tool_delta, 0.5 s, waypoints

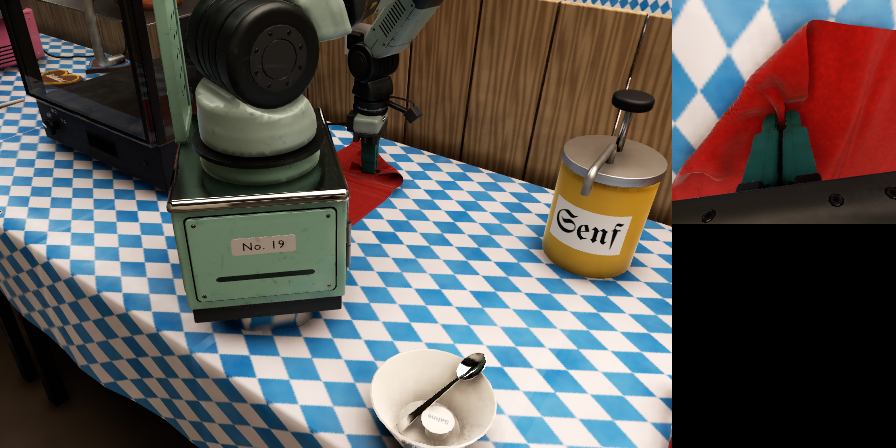R 71 559 1062, 0 100 0, -28 0 -96, 7. Camera 573, 0 55 83, 100 0 0

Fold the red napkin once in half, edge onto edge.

R517489475499494525499
